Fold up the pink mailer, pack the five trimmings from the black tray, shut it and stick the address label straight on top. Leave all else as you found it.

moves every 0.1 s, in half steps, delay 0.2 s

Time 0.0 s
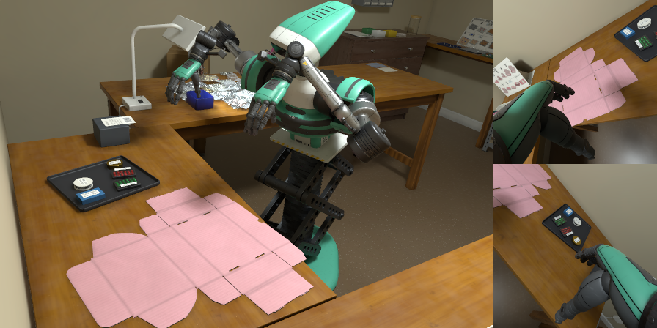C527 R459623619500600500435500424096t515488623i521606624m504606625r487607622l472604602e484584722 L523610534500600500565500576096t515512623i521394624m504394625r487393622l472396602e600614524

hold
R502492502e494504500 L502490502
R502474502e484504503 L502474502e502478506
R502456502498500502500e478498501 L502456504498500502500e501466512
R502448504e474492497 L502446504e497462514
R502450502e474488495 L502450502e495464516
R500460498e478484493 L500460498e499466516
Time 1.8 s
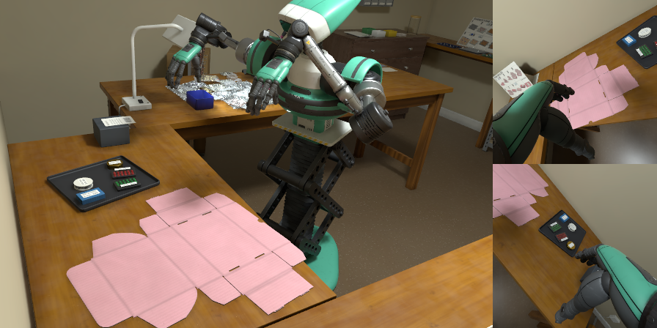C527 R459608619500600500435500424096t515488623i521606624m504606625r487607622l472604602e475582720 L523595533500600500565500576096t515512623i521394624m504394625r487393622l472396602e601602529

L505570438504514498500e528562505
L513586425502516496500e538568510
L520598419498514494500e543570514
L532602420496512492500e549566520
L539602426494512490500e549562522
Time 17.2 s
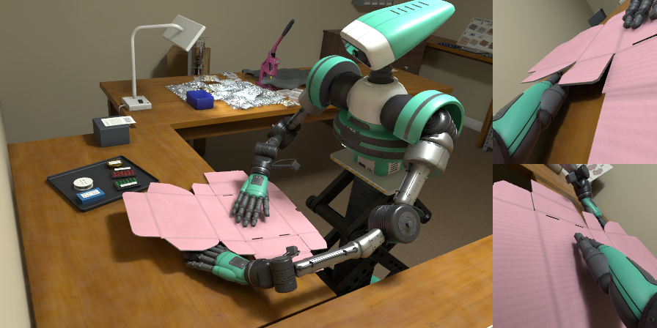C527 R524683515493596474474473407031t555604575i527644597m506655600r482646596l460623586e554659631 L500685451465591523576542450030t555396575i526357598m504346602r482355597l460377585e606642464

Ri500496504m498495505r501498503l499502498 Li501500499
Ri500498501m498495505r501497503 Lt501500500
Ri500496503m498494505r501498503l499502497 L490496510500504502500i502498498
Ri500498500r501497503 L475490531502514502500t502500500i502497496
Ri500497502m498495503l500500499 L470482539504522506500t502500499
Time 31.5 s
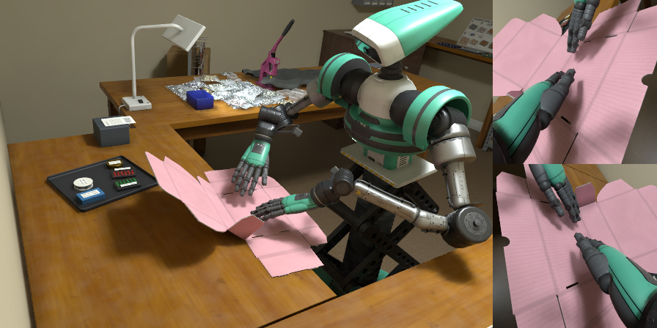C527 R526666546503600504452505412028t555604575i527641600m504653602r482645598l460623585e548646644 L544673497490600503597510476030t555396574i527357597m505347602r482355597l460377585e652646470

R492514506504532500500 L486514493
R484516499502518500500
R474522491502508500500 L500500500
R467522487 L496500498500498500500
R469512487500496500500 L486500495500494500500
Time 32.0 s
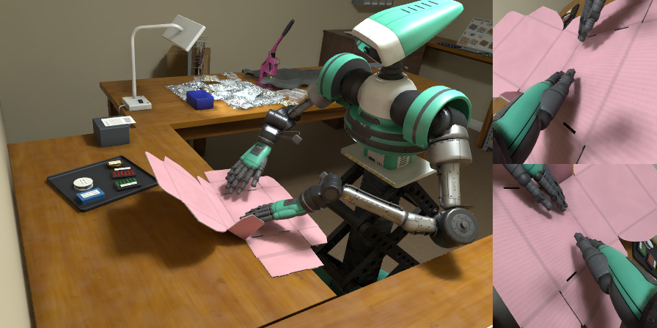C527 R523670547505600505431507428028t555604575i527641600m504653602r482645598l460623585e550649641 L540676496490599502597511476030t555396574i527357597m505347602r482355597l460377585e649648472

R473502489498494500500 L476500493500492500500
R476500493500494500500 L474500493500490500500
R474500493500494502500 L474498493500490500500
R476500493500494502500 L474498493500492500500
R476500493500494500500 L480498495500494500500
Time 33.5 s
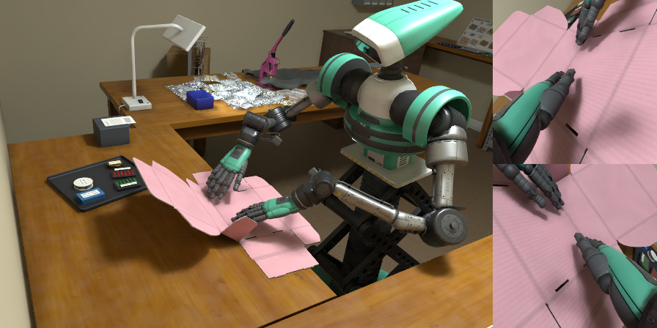C527 R511668543504600505441507420028t555604575i527641600m505653602r482645598l460623585e545646637 L537674496489599501598511486030t555396574i527357597m505347602r482355597l460377585e646649473

R492488464496454500500 L575504471507526512500
R488488458496450500500 L580512458509532516500
R488488458496450502500 L584514454509532518500
R488490460494450502500 L584512452507532518500e591420484
R488492462494450500500 L582510450507532518500e574444503
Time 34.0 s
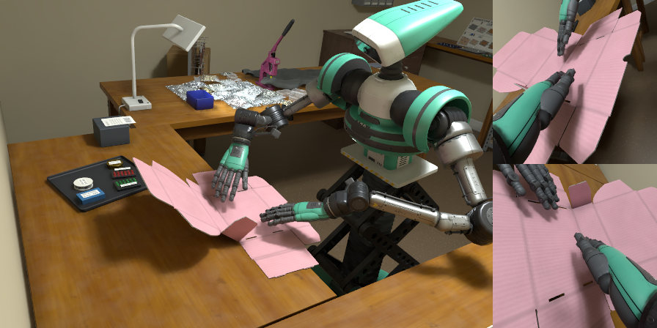C527 R509665534501600504478504402028t555604575i527641600m504653602r482645598l460623585e541642630 L557674489478597510591524465030t555396574i527357597m505347602r482355597l460377585e672634465

R488492462494450500500 L564508459507526514500e553476514
R488492460496450500500 L533504477504514508500e523496511
R491492468496460500500
R495494484496480502500
hold
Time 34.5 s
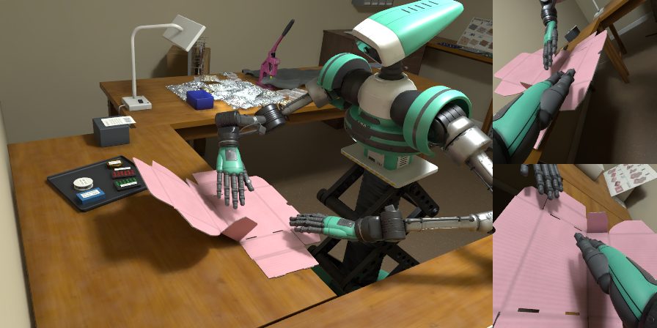C527 R506663524500600500522500403028t555604575i527641600m504653602r482645598l460623585e536637617 L569675481470594518580535451030t555396574i527357597m505347602r482355597l460377585e683627467

R500498502500500500500
hold
hold
hold
hold
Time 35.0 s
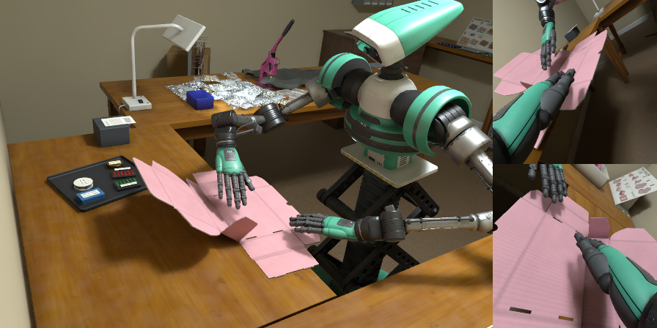C527 R506662523500600500525500403028t555604575i527641600m504653602r482645598l460623585e536636616 L569675481471594518580534451030t555396574i527357597m505347602r482355597l460377585e683627467

L502498500
hold
L502498502
hold
hold
hold
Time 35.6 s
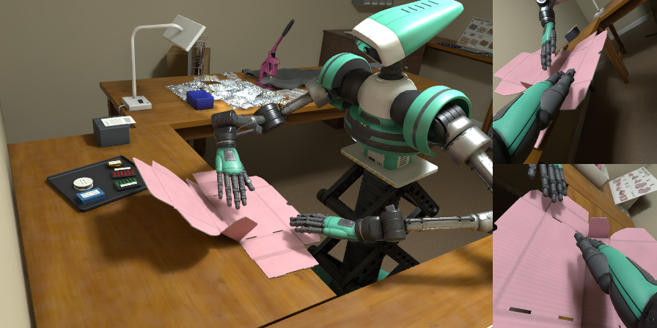C527 R506662523500600500525500403028t555604575i527641600m504653602r482645598l460623585e536636616 L570675481471594518580534451030t555396574i527357597m505347602r482355597l460377585e684627467

Rt509494503i499499501m500498502
Rt523470518i498488511m500488510r501495505l500499501
Rt516440537i496475520m500472519r503485514l502498504
Rt484416545i496473518m499467518r504477517l506491510
Rt446413532i497479511m499472512r504472517l510484515
Rt445441514m500481506r502484509l508488511
Rt468469500m500488502r501486506
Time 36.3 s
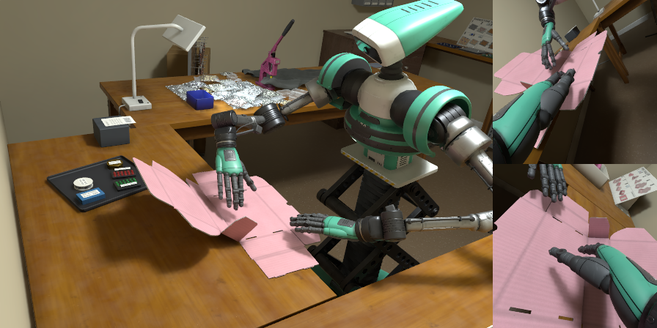C527 R506662523500600500525500403069t564534618i522613621m504622622r486626613l465617592e536636616 L570675481471594518580534451030t555396574i527357597m505347602r482355597l460377585e684627467

Rt490488497l502495503
Rt494495498
R504504502500496500500t494504501i500493502m500496500r500494500l501498501 L505502512
R510516506500484500500m500495500r500494500l500498501 L522508545502500500500
R514528509500476500500i500495501m500495500r500495500 L541514576504502502500
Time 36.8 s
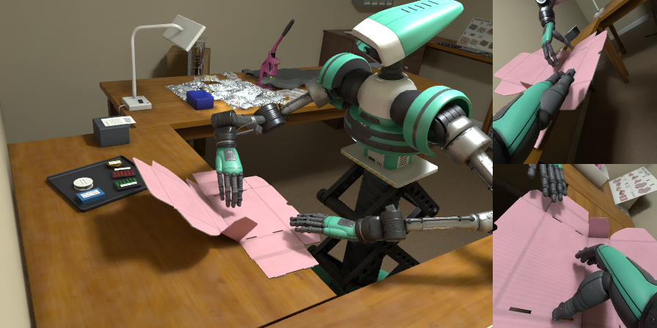C527 R506662523500600500525500403096t518488623i521606624m504606625r487607622l472601604e536636616 L570675482471594518580534451030t555396574i527357597m505347602r482355597l460377585e684627467

R512532509500482500500t500503501m500501500r500497500 L552518590504502502500
R508532506t500508502i500497501m500500501 L554520592506500502500
R504532502t500501500i500501500m500498500 L550524592506500502500
R502528502t500503500i500497500 L542530586506502502500e531498529
Rt500511502i500494501m500495501 L525544569506500500500e513508517
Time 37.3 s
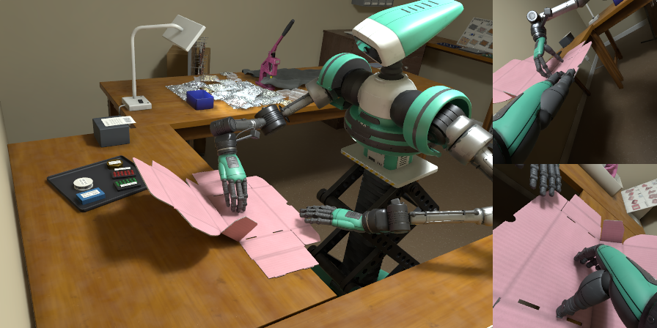C527 R509669525500600499537499407089t515497626i521598626m504603625r487600621l472597606e538639617 L581680502470593522579537452030t555396574i527357597m505347602r482355597l460377585e696626476

Rt501519502i500490501m501493501 L504552546506498500500e499528518
Rt501516502i500493501m501494501 L481548525504496500500e485542515
Rt501512502i500495501m501495501 L462534510e472546505
Rt501510502i500497501 L448516494502498500500e462546500
Rt501507501i500498500m500496501 L445492488
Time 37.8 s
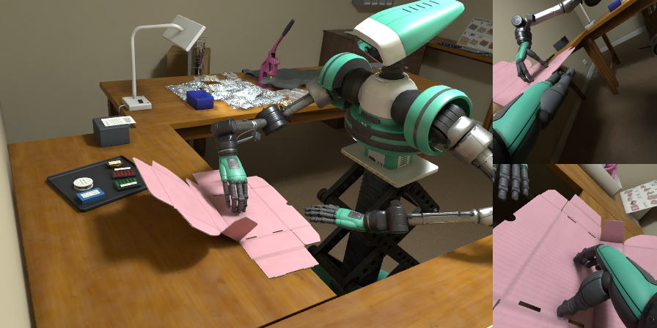C527 R509669525499600499537499407088t514496625i521596626m504601625r487600621l472597606e538639617 L584691517469592525580540455030t555396574i527357597m505347602r482355597l460377585e694634480

L460458492498500500500
L474434495494498498500
Rt501507501i500499500 L474424491492498496500
Rt501505501i500501500 L463428486492498496500
Rt501503501m501497501 L451438476490498498500l500499498
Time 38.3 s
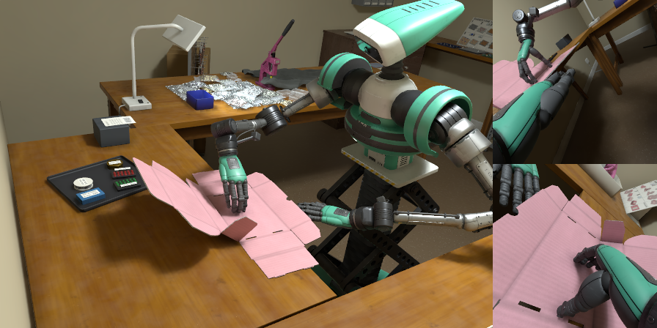C527 R509669525500600498537499407088t514495625i521596626m503601625r487600621l472598606e538639617 L574683515470592523581538455030t555396574i527357597m505347602r482355597l460378586e688637476

Ri500502500m501498501 L439452471490498498500l500498497
Rt501501500 L434472467492498496500l499496496
R500526504m501498501 L434494465492500496500l497494493
Rt501503500 L440512467494500494500l496494493
Rt501502501 L453520472498500494500r499499499l495495494
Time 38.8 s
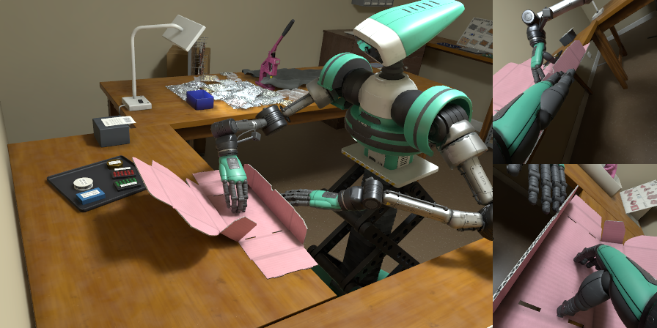C527 R509669524499600498537499407089t514495625i521597626m503601625r487600621l472598606e538639616 L561672508473595515583531454030t555396574i527357597m505347602r483356598l463380589e673643472

L473514483
Rt501501500i500501500 L498502494500500498500r496499499
Rt501502500 L534484498500502498500l500502502
Rt501506501i500498500m501497501 L564480493500504498500r495499499e563454485
Rt501506501i500499500 L577496479500504498500r496500500l500502502e578440489
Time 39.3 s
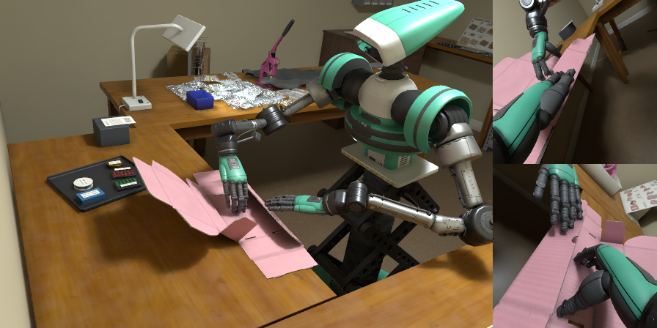C527 R509669524499600498537499407089t514495625i521598626m503601624r487600621l472598606e538639616 L555674504476596514583528452030t555396574i527357597m505347602r485355597l459374581e669643471

Rt500504501m501498501 L575514465500504498500r500501501l500502502e576436495
Rt501503501i500501500 L568522453502504498500l500501501e566444503
Rt501502500 L558526443502506498500l500501501
L541528434500508498500r501500500l500501501
L519524429500510496500l500500501
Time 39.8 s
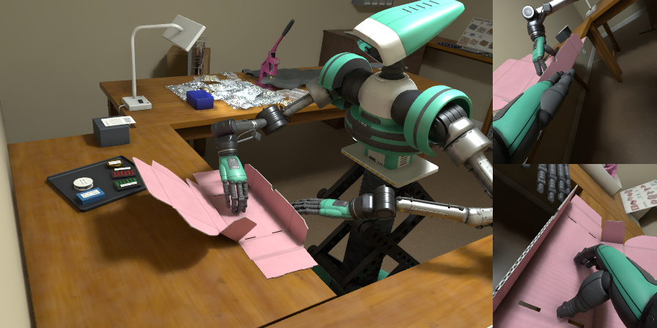C527 R509669524499600498537499407089t514495625i521598626m503601624r487600621l472598605e538639616 L574675496476596515581528449030t555396574i527357597m505347602r482355597l460377584e688629471

Rt501501501 L489512428500518496500
L465496429500524498500
Rt501501500i500501500 L453486430500526500500l500502501
Rt501502500 L449482438500526500500l500503502
Rt501506501i500498500m501497501 L440484457500524500500l500499499
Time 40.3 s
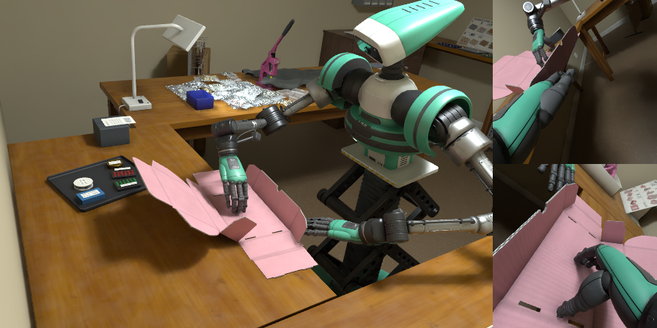C527 R509669524499600498537499407089t514495625i521598626m503600624r487600621l472598605e538639617 L574678478480596518572527436030t555396574i527357597m505347602r484356598l460377586e678632467

Rt501505501i500499500m501498501 L431486473498522500500r497498498
Rt501504501 L425490483498522500500m498499498
Rt501503501 L423490489500520500500m497499498r499500500l500500499
Ri500501500 L428492495500520500500r501501501l500499498
Rt501502500 L434498503498518500500m498498498
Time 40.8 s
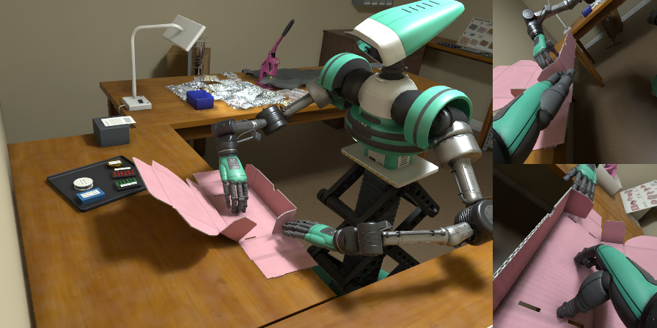C527 R509669524499600498537499407090t514494624i521598626m503601624r487600621l472598605e538639617 L558674470484596522556527421029t555396574i527357597m505348604r482354597l460377585e651639464

L443508525498514500500l499499498
L452516544498510500500
L456518552500508500500m500500499
L464516554500506500500m501500500l500498498
L480514553m501500501
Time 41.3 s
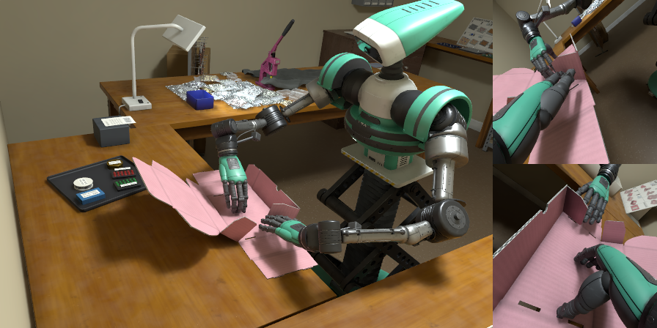C527 R509669524499600498537499407090t515494624i521598626m503601624r487600621l472599605e538639617 L543676476488596524544527414030t555396574i527357597m503346601r483355598l460379588e633640468

Rt500501501m501499501 L494510546l500498497
L499504526
L498492510t502500500m500500499l500499498
Rt501502500 L496462506502498500500m500499498l500498498
Rt501505500i500498500m501497501 L490436506502496500500t500499500m500500499
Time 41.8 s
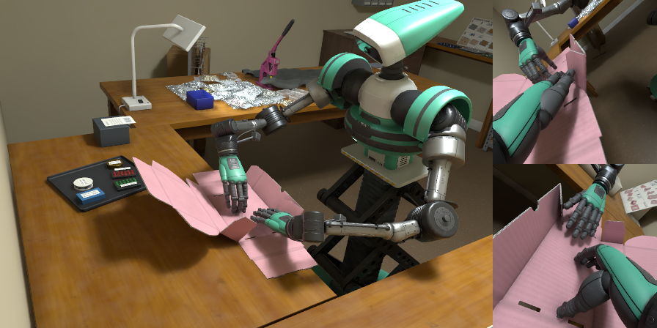C527 R509669524499600498537499407090t514494625i521598626m503601624r487600621l472599605e538639616 L540678486488596524542527414030t555396574i527357597m504346602r483355598l461378587e633643470

Rt501507501 L476430499502496502500t499500500m500501501
Rt501506501 L457438486502496502500t501500500l499499498
Rt501504501i500499500m501498501 L439444477504498502500t499500500
Rt501503501 L439454475t499500500
Ri500500501 L461474486t499500500l500499499
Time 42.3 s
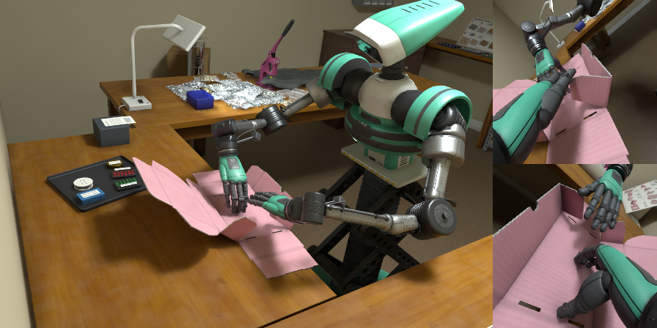C527 R509669524499600499537499407090t514494624i521598625m503601624r487600621l472599605e538639616 L534662486486596526545529415030t557397574i527357597m504347602r483355598l460377585e625638469

Rt501502500 Lt498499500
Ri500501500 Lt500499500l500498498
Ri500500499 Lt498499500l500498498
Lt501500500
Lt499500500
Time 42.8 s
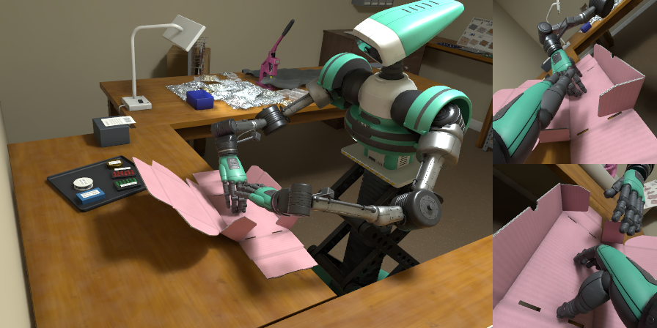C527 R509669524499600498537499407090t514494624i521598626m503601624r487600621l472599605e538639616 L527657483486595527544530416030t556396574i527357597m504347602r483355598l460377585e619635469

Rt501502501i500501500 L496504498t501500500
Lt499500500l500501500
L496502498t500500501l500501501
Rt501501500 Ll500501501
hold
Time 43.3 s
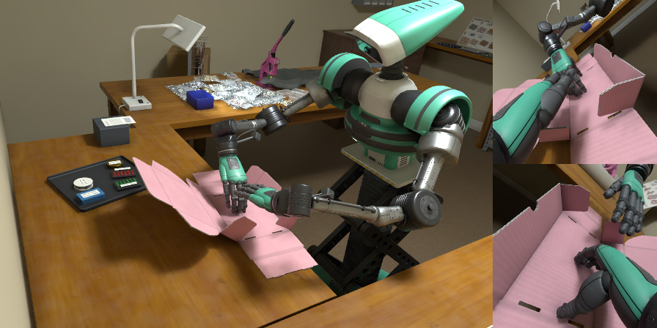C527 R509669524499600499537499407091t514494624i521599625m503601624r487600621l472599605e538639616 L527657483486595527544530416029t555396574i527357597m504347602r483355598l460377584e619635469

Lt508503499i500502502m500502502r500502502l500502502
Lt523512497i498505506m500513512r502512511l503504505
Lt523512497i497504505r503512511l504503504
Lt523514496i497512510m500513511r502513510l503503504
Lt522517494i498512510m500514509r502513509l500504504
Lt519517494i499513509m500515509r501514508l499504504
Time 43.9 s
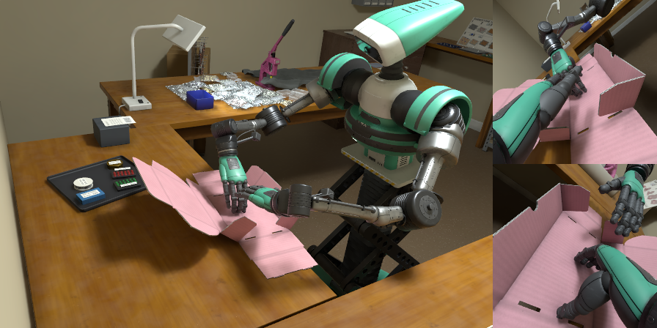C527 R509670524499600498537499407091t514494624i521599626m503601624r487600621l472599605e538639616 L527657483486595527544530416032t577407572i524361602m504359613r485366608l463380589e619635469

Lt517517494i499512508m500515508r501514507l500504504
Lt516518494i499512507m500516507r501515506l501504504
Lt514519493i499511506m500512504r501515505l501504504
Lt511517493i499511505m500509502r501512503l501507505
Lt509515493i499510505m500506501r500509501l501507505
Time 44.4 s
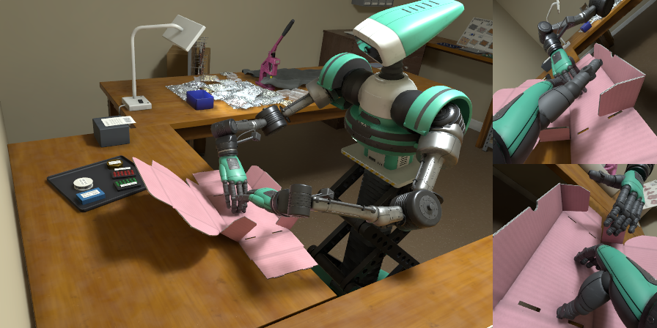C527 R509670524499600498537499407091t514494624i521599626m503601624r487600621l472599605e538639616 L527657483486595527544530416036t605433563i522382617m504382626r487389620l464386595e619635469

Lt508516493i499510504m500506500r500506500l501506504
Lt507518492i499510504m500505500r500505500l501505503
L496502498t506518492i500511503m500505500l501505503
L478516495502494494500t505517492m500505499l501505503
L451536488505486488500t504517492m500505499r500501500l501505503
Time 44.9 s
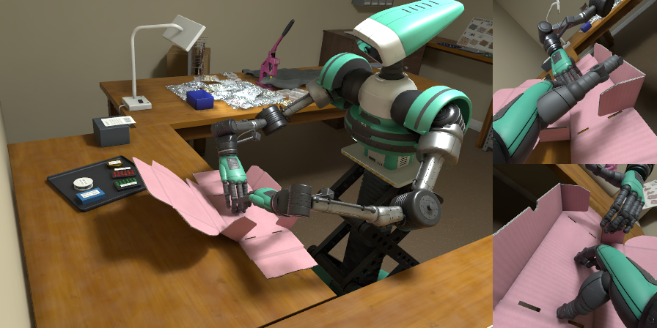C527 R509670524499600498537499407091t514494624i521599626m503601624r487600621l472599605e538639616 L527657483486595527544530416048t619459552i521398624m504393627r487402622l465396602e619635469

L449546488506486490500t502514493m500505499l501505503
L466544494502492494500m500505499l500505503
L484540497l501506503
L492538496t500502499l501506502
L496528498
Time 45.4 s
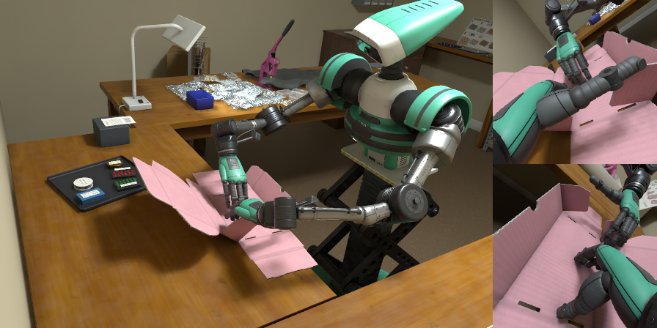C527 R509670524499600498537499407091t515494624i521599626m503601624r487600621l472599605e538639616 L518666481490595529553530421062t623480542i521404625m504401626r487403622l466404606e610633474

hold
L508508504500504498500
L520510509500508498500l499497499e518506491
L527512513500512498500
L529514515500514498500
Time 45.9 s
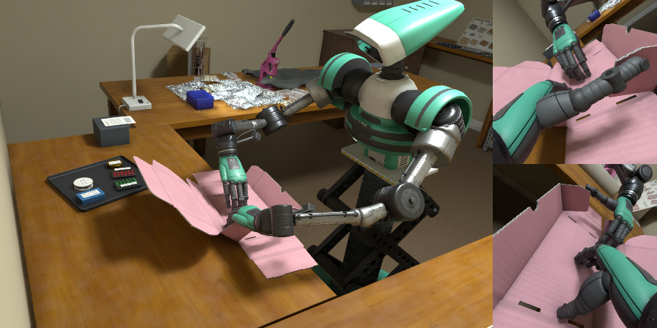C527 R509670524499600498537499407091t514494624i521599625m503601624r487600621l472599605e538639616 L519670481490595529552529419063t623481541i521404625m504402626r487403622l468412609e611634474

L529518517502514498500
L527524519506512498500
L525530519506510498500
L525534519506510498500
L521540515
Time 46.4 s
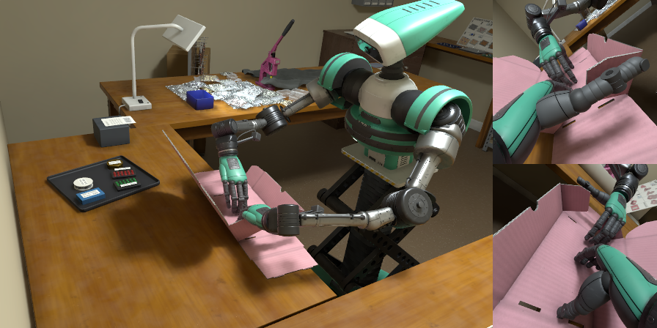C527 R509669524499600498537499407091t514494624i521599625m503601624r487600621l472599605e538639616 L526671486491595530542531415063t623481541i521404625m504402626r487403622l467411609e617637473

L516538509508504494500
L512532505m500502500
Lm502505501
Li500502501m503509501
Lm504512502
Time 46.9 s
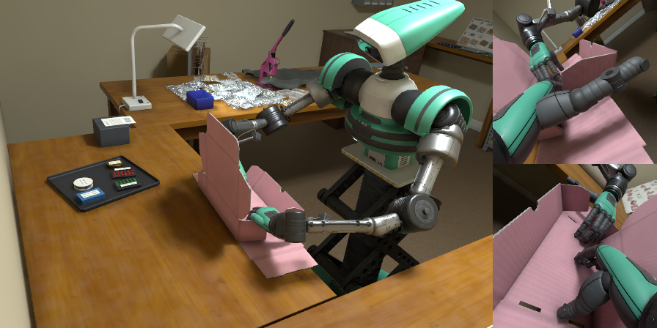C527 R509670524499600498537499407091t514494624i521599625m503601624r487600621l472599605e538639616 L531674488488594533538535414065t623481541i521403625m502399624r487403622l467410609e620640473

Rt501501501m501499501 Li501503501m505512502
R498506504t501500501 Li501503501m505512501
R496480506t501498500i500503500m501501501r500502500l500503498 L502528502m504513501
R485468523500502498500t501496499i500504500m502502501r500504500l500504498
R472468545498508498500
R463484570496512498500m500502500
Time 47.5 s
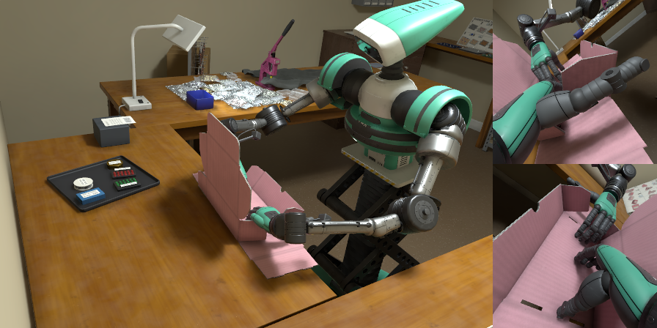C527 R509667526500600499537500407093t514493624i521602625m504601625r487601622l472599605e537638618 L530674488488593534538536415063t623481541i521405626m506401625r487403622l467410609e620640473

R454492584496514498500
R452496590496514496500
R452496590496514496500
R450498588494516498500
R448500584492518498500 L506528502497502488500
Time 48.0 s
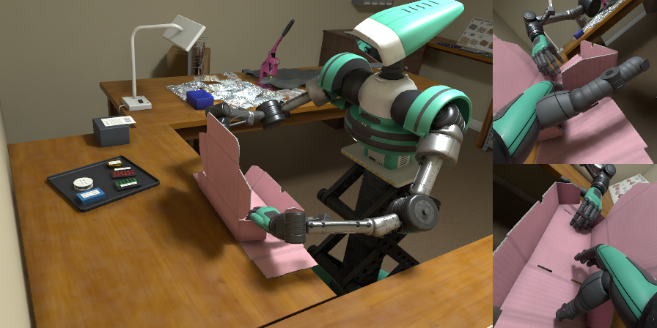C527 R499662547501600495526495403096t515491624i521601626m504604625r487604622l472602603e538638636 L530674488488593534538536415063t623481541i521405626m506402625r487403622l467410609e620640473

R446504584490520496500
R442506585488522497500
R438508585486522499500
R436510583486522499500
R453508558492516498500e507492526
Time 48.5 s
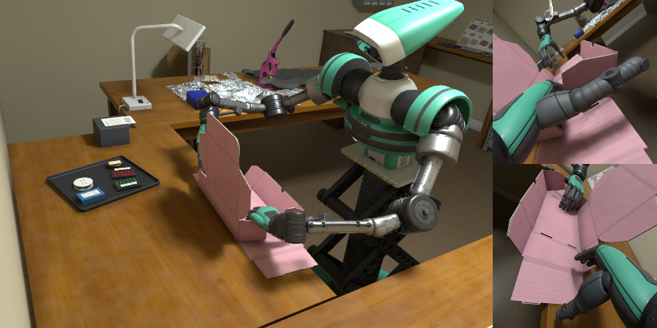C527 R485662570501599485508485401096t515491624i521601626m504604625r487604622l472602603e544637651 L530674489488593534538536415063t623481541i521405626m506402625r487403622l467410609e620640473

R479506523e501492512
R494502500500500500500
hold
hold
Rt509503501i501506498m500501500
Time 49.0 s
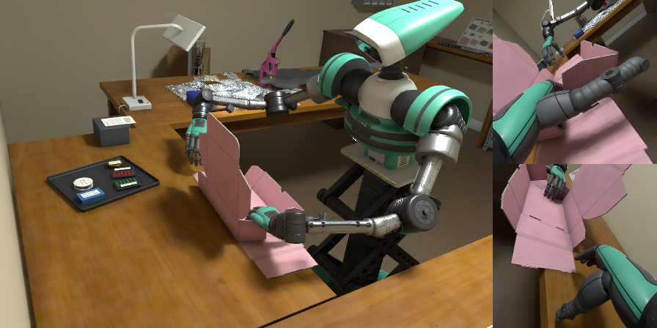C527 R477663580500598479499479402096t515491624i521601626m504604625r487604622l472602603e545636654 L530674489489593534538536415063t623481541i521406626m506402625r487403622l467410609e620640473

Rt539528500i502517493m500509499r500505499l500501499
R498502498t558558486i504533481m500525495r499515495l497504497
Rt548582465i505534475m500539485r497528487l493512491
Rt507585453m501534483r496527485l489520483
Rt482560464m501522483r496524482
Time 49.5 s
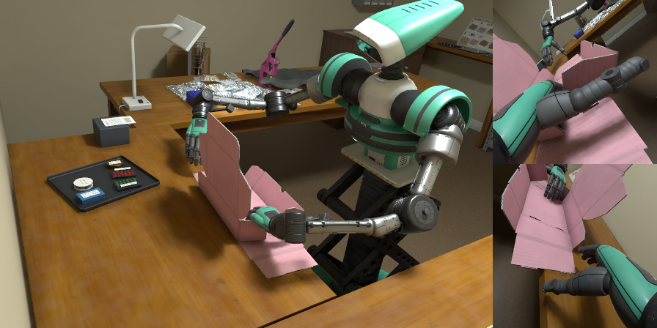C527 R477663580500598479499479402072t575543611i524632609m504630620r486620616l470605602e545636654 L530674489489593534538536415063t623481541i521406626m506402625r487403622l467410609e620640473

Rt478531481i501505494m500511490l494509490
Rt489509495r499508492l497504495
R498504498t495502500m500502498
R483522481496506500500t498501499r500501499l499504495
R462548458492514500500t499501499
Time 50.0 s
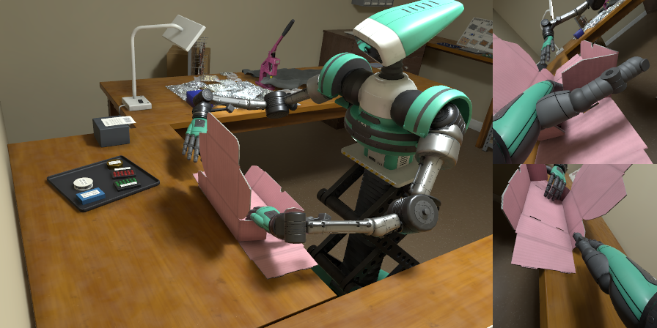C527 R477663580500598479499479402028t557603575i526639602m504653602r482645597l461619590e545636654 L530674489489593534538536415063t623481541i521406626m506402625r487403622l467410609e620640473

R463558438492512500500
R479550427492504500500
R503530434494494500500
R530516453498482500500
R549510484500482502500
